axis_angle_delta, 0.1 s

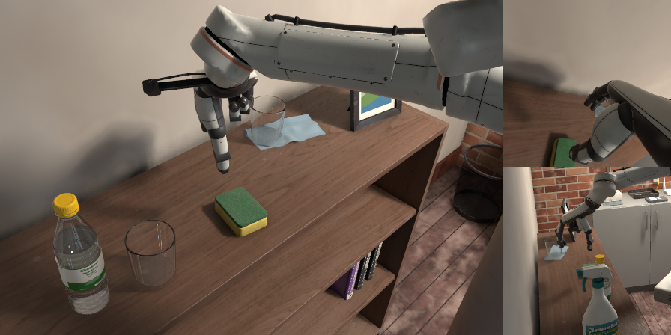R 415 443 1094, 5 -8 -100, 97 23 3, 102, tips 22 4 177, 34 128 178, 9 128 178, -14 58 93, -30 55 84. Camera -340 378 1631, 79 0 -62, 3 -100 3

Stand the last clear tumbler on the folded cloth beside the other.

position: -5.1 2.4 -0.2; rotation: -0.29 0.18 0.94 4.1; thumb: 0.0 0.0 0.0; index: 0.0 0.0 0.0; middle: 0.0 -0.1 0.0; ring: 0.0 0.0 0.0; little: 0.0 0.0 0.0
